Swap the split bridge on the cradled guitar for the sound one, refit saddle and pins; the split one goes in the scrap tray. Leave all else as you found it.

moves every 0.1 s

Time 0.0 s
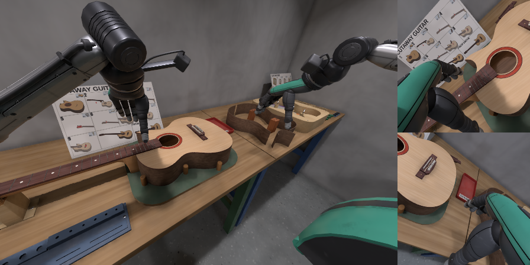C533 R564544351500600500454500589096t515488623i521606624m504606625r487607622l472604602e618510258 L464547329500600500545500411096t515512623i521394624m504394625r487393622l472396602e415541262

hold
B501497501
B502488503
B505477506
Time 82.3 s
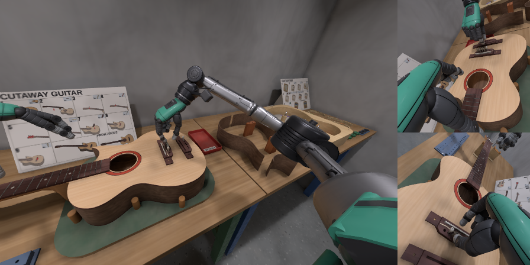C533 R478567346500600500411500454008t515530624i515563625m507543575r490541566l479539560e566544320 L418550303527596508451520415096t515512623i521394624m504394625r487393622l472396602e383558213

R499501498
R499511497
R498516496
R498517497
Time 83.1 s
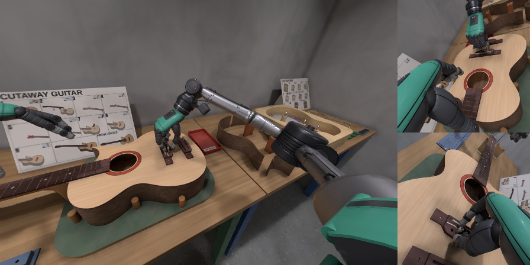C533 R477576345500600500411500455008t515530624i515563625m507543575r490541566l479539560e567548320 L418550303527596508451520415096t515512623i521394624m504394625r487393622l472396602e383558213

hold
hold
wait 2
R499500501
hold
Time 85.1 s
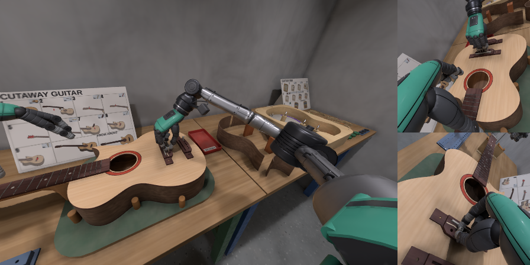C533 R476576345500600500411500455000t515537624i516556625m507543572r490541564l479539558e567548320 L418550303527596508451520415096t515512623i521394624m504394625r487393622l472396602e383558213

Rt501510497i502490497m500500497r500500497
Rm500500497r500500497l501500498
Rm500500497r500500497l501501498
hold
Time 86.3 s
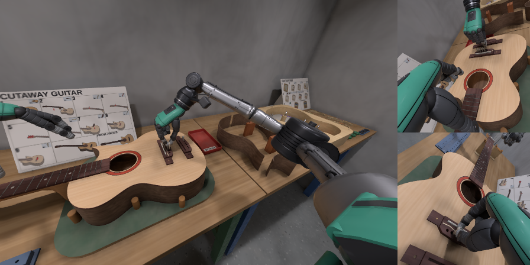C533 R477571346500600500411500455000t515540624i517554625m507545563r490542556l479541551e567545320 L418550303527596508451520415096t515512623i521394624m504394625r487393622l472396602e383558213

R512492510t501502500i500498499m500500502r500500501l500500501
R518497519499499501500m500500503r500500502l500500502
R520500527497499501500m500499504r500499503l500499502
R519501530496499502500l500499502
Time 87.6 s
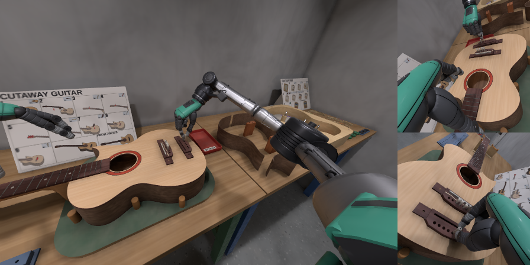C533 R490572362497600494412495453000t515537625i516556626m507544567r490541559l478540554e566546320 L418550303527596508451520415096t515512623i521394624m504394625r487393622l472396602e383558213

R498501500500500497500
R497502500499500496500
R497503501499500495500
R497503500499500496500
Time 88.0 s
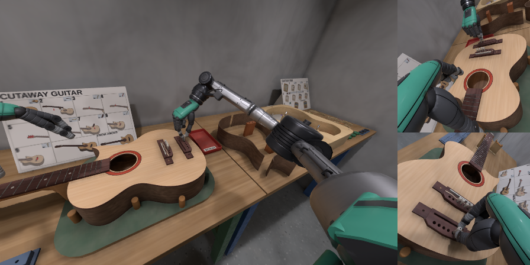C533 R489573362503600493412500453000t515537625i516556626m507544567r490541559l478540554e563545321 L418550303527596508451520415096t515512623i521394624m504394625r487393622l472396602e383558213

R498503500
R499504500
R500505500
R500505500
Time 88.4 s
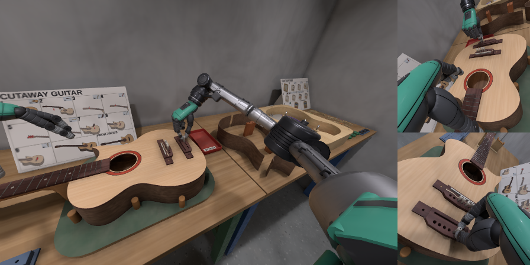C533 R489575362504600493412500453000t515537625i516556626m507544567r490541559l478540554e562545321 L418550303527596508451520415096t515512623i521394624m504394625r487393622l472396602e383558213

R500504501
R500503501
hold
hold
hold
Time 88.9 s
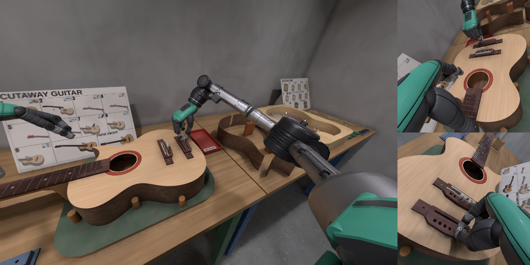C533 R489576362504600493412500453000t515537625i516556626m507544567r490541559l478540554e562546321 L418550303527596508451520415096t515512623i521394624m504394625r487393622l472396602e383558213

Rt500503499i500498499
Rt500501500i500499500
Rt500499500i500501500
Rt500498500i500501500
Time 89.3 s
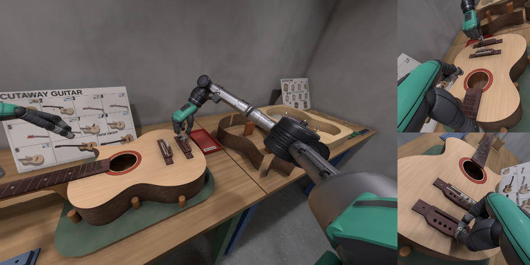C533 R489576362504600493412500453000t515536625i516557626m507544567r490541559l478540554e562546321 L418550303527596508451520415096t515512623i521394624m504394625r487393622l472396602e383558213

Rt500497500i500502500
Ri500503500
Rt500494500i499506500m500500502r500500502l500500502
Rr500498503l501499503
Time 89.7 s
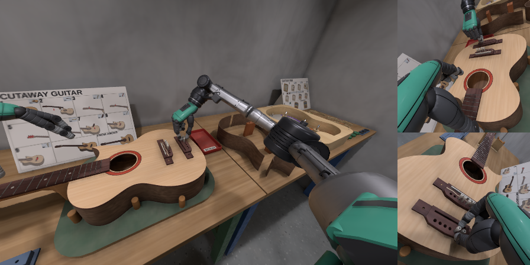C533 R489576362504600493412500453004t514533625i516560626m507544568r490541560l478540555e562546321 L418550303527596508451520415096t515512623i521394624m504394625r487393622l472396602e383558213

Rt501497500m500500502r500498503
Rm499500502r500499503l501499503
Rm499500502r500501503
Rm500500502r500500502
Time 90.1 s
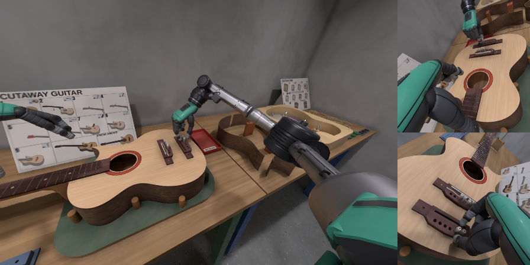C533 R489576362504600493412500453009t515530625i515564626m506544571r490540564l479539559e562546321 L418550303527596508451520415096t515512623i521394624m504394625r487393622l472396602e383558213

R500497500m500500502r500500502l500500501
R500493500m500500502
R499488499m500500502
R498485498m500500502e499491501
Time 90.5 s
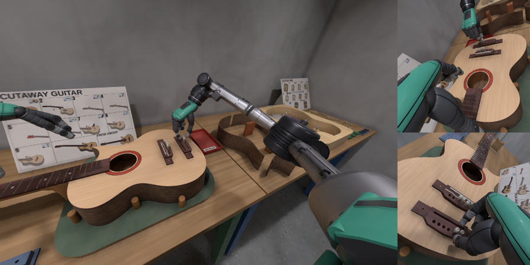C533 R489574362504600493412500453009t515530625i515564626m506543573r490540566l479539560e562545321 L418550303527596508451520415096t515512623i521394624m504394625r487393622l472396602e383558213

R494487493
R488494486502501501500
R481500479503501501500
R477502475504501502500
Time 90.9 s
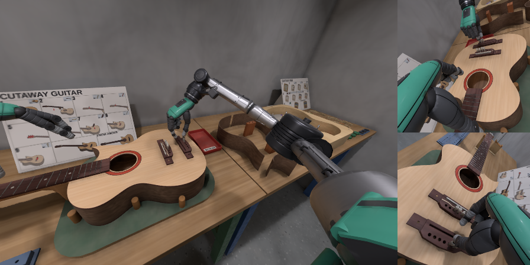C533 R484571357503600495411501454009t515530625i515564626m506543574r490540566l479539560e563544321 L418550303527596508451520415096t515512623i521394624m504394625r487393622l472396602e383558213

R477501475504501502500
R482502479503500502500
R488506486
R494511493501500501500
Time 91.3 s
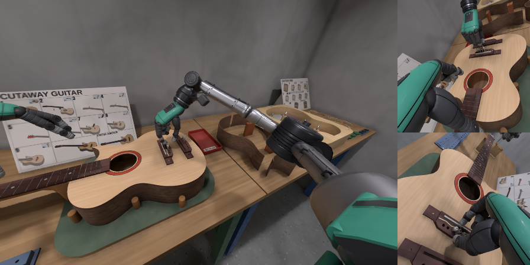C533 R476572349501600500411501454009t515530625i515564626m506543574r490540566l479539560e564546321 L418550303527596508451520415096t515512623i521394624m504394625r487393622l472396602e383558213

R498512498
R500510500
R500506500
hold
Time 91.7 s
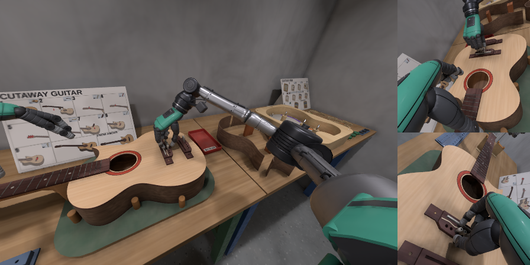C533 R475576348501600500411501454009t515530625i515564626m506543574r490540566l479539560e564548320 L418550303527596508451520415096t515512623i521394624m504394625r487393622l472396602e383558213

hold
R500500500
hold
Rt500507500i501494500
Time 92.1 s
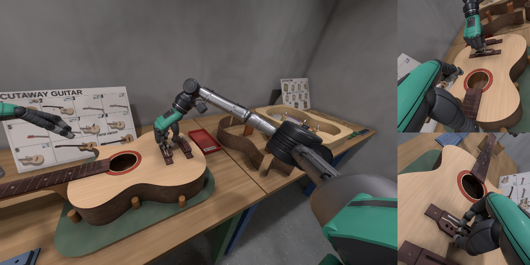C533 R475577348500600500411501454009t515530625i515564626m506543574r490540566l479539560e564548320 L418550303527596508451520415096t515512623i521394624m504394625r487393622l472396602e383558213

hold
Rt500507499i500499499
Rt500506499i499502499
Rt500502499i500499499
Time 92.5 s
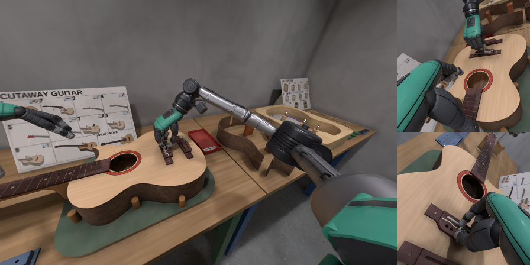C533 R475577348501600500411501454000t515537624i516561625m506544574r490540566l479539560e564548320 L418550303527596508451520415096t515512623i521394624m504394625r487393622l472396602e383558213

Rt500504499i501493499m500500499r500500499l500500499
Rt500505498i501490498m500500497r500500497l501500497
hold
Rm500500497r500500497l501501497
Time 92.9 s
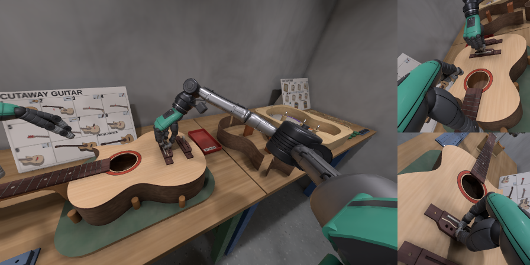C533 R475577348500600500411501454000t515540624i516557625m506544572r490540564l479539557e564548321 L418550303527596508451520415096t515512623i521394624m504394625r487393622l472396602e383558213

Rm500500497r500500497l500500497
Rm500500497r500500497l500500498
Rm500500497r500500497l500501498
Rt501505498m500500497
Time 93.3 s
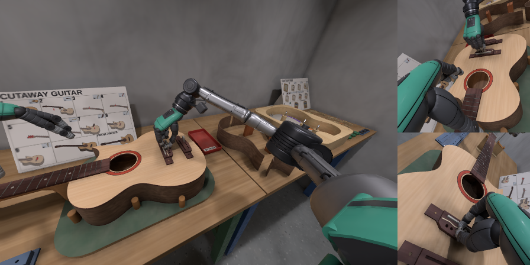C533 R475577348501600500411501454000t515539624i516557625m506544568r490540560l479539554e564548320 L418550303527596508451520415096t515512623i521394624m504394625r487393622l472396602e383558213

hold
Rt501506498i501496499m500500497r500501499l500501499
hold
hold
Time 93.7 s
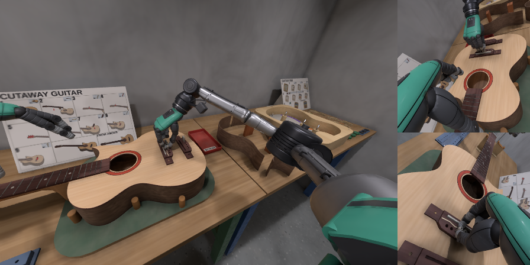C533 R475577348501600500411501454000t515538624i516558625m507544565r490541559l478541553e564548320 L418550303527596508451520415096t515512623i521394624m504394625r487393622l472396602e383558213

R501498500r500501499e501496500
R501496500i500496499m500501500
R501492500r500501499
R500489499r500501499
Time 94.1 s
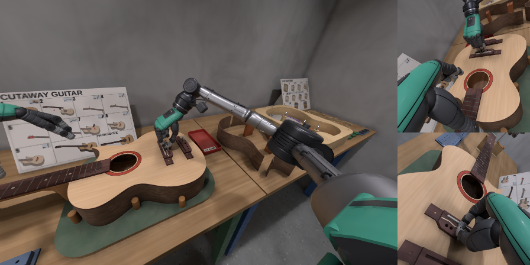C533 R476576348501600500411501454000t516541623i516556625m507545565r490542558l479541553e564547321 L418550303527596508451520415096t515512623i521394624m504394625r487393622l472396602e383558213

R501485500t500502500
R504486502t500499501i500500499m500499501r500500501
R512490507i500501500m500499502l500500501
R520494513500500501500t499497501i499502501m500499509r500498509l500498507
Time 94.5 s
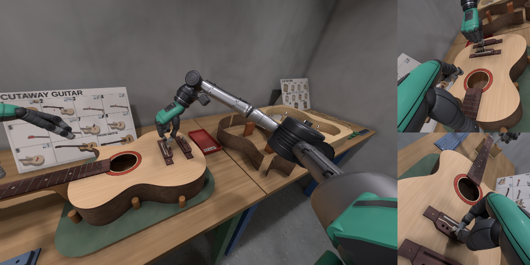C533 R478571350501600500411501454000t516542623i516554624m507544566r490542558l479541553e565545321 L418550303527596508451520415096t515512623i521394624m504394625r487393622l472396602e383558213

R496501497500500500500t500501501i500500501r500498508
Ri500498501
Ri500497501
Rt500502500i501496500
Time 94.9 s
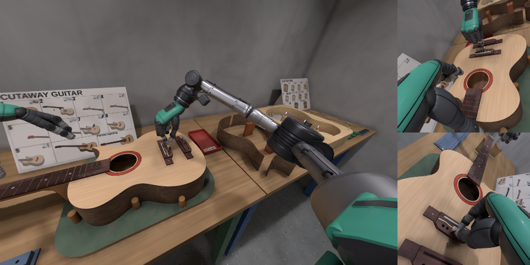C533 R477571349501600500411501454000t515541624i516555626m507544574r490540566l478539559e564546321 L418550303527596508451520415096t515512623i521394624m504394625r487393622l472396602e383558213

Rt500505499i501495498r500500499
Rm500500499l501500499
R500500500t500500499i500500499
Rt500492500i499506500m499500500l501500500
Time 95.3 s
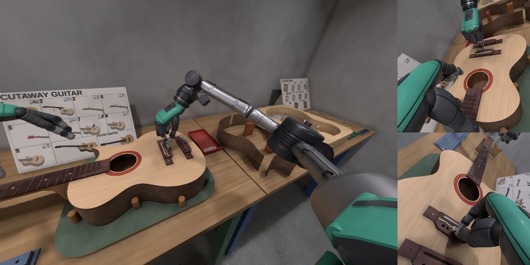C533 R476571349500600500411501454000t515542625i516554626m507544573r490540565l479539559e564546321 L418550303527596508451520415096t515512623i521394624m504394625r487393622l472396602e383558213

Rt500488500i499509500m500500501r500500501l500500501
Rm500500501
Ri499505500
hold
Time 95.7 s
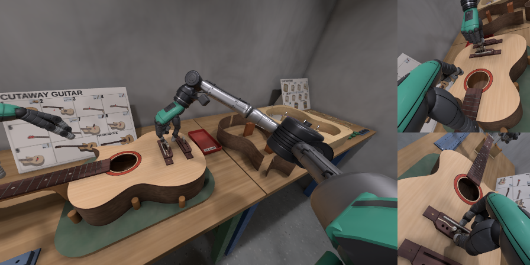C533 R476571349501600500411501454007t515531625i515562625m506544574r490540566l479539560e564546321 L418550303527596508451520415096t515512623i521394624m504394625r487393622l472396602e383558213

hold
R500500499
R499502497
R498505496
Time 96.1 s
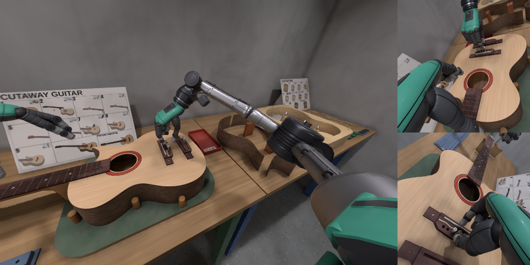C533 R476572348500600500411501454008t515530624i515563625m506544574r490540566l479539560e564546321 L418550303527596508451520415096t515512623i521394624m504394625r487393622l472396602e383558213

R499510497
R500513499
R500511500
R500507500
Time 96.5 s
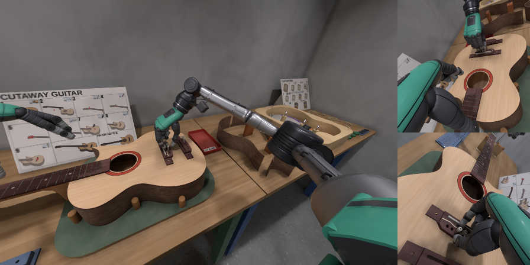C533 R476576348501600500411501454008t515530624i515563625m506544574r490540566l479539560e565548320 L418550303527596508451520415096t515512623i521394624m504394625r487393622l472396602e383558213

R500504499
hold
Ri500501500
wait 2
Ri500502500
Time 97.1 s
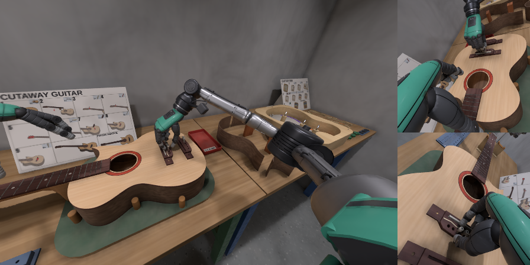C533 R476577348501600500411501454008t515530625i515563625m506544574r490540566l479539560e565548320 L418550303527596508451520415096t515512623i521394624m504394625r487393622l472396602e383558213

Rt500504500i500498501
Rt500506500i500497501
Ri500496500
Rt500505500i501493500
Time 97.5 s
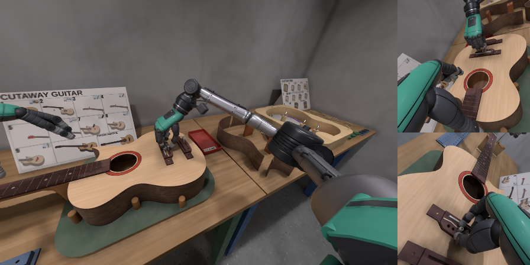C533 R476577348501600500411501454002t515535625i516560626m506544574r490540566l479539560e565548320 L418550303527596508451520415096t515512623i521394624m504394625r487393622l472396602e383558213

Rt500505500i501493500
Rt500505500i501493500
Rt500504499i501495498
Rt500508497i501491496m500500497r500500497l500500498
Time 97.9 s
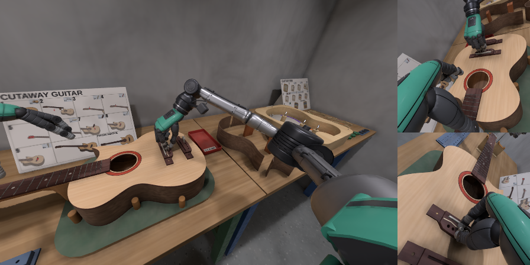C533 R476577348501600500411501454000t515538625i516555626m506544574r490540566l479539560e565548320 L418550303527596508451520415096t515512623i521394624m504394625r487393622l472396602e383558213

Rt501512496i502488496
Rm500500497r500500497l501500497
Rm500500497r500500497
Rm500500497r500500497l501501497
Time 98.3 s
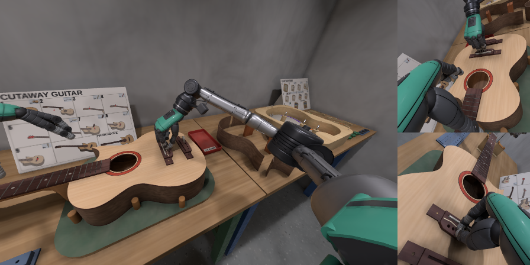C533 R476577348501600500411501454000t515540624i517554626m506544570r490540562l479539557e565548320 L418550303527596508451520415096t515512623i521394624m504394625r487393622l472396602e383558213

Rm500500497r500500497
Rt502507498i501492497m500500497r500500497l500500498
Rt502506499i501493498r500501498l500501498
Rl500501499
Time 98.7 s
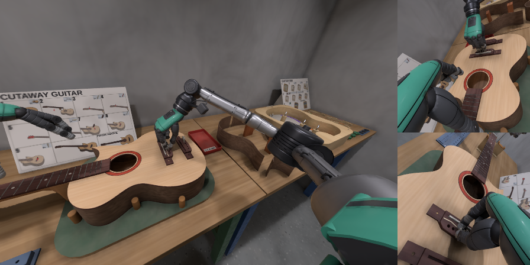C533 R476577348501600500411501454000t514538625i517555626m506544566r490540559l479540554e565548320 L418550303527596508451520415096t515512623i521394624m504394625r487393622l472396602e383558213

R500499500m500500501r499502501l500501500
R500498500l500500501
R500496500
R499493500
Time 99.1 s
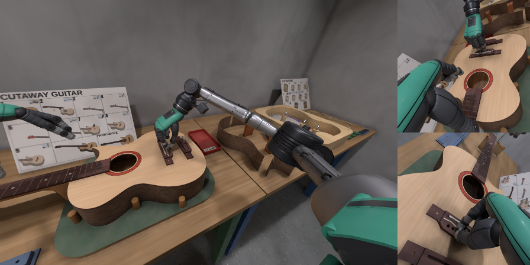C533 R476576348501600500411501454000t515537626i517556627m506544567r490542560l479541554e565548320 L418550303527596508451520415096t515512623i521394624m504394625r487393622l472396602e383558213

R500489500
R501487500t500506498m500500501r500499500
R503486501
R509490506499500500500t500505498i500496498e504493500
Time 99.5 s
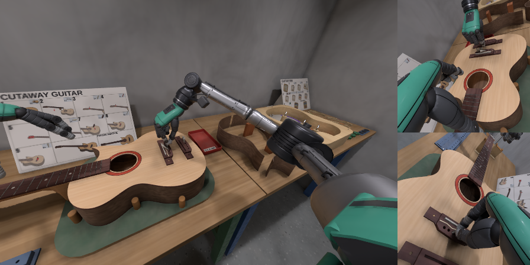C533 R476571348501600500411501454000t515541624i517551625m506544568r490541560l479541554e564546321 L418550303527596508451520415096t515512623i521394624m504394625r487393622l472396602e383558213

R518496512t501506498i500494498
R524500517498499499500t501507498m500500499r500501499
R525500520497499498500i501492498m500500498l500500499
R523501519497499498500t502508497i502491497m500500497r500501498
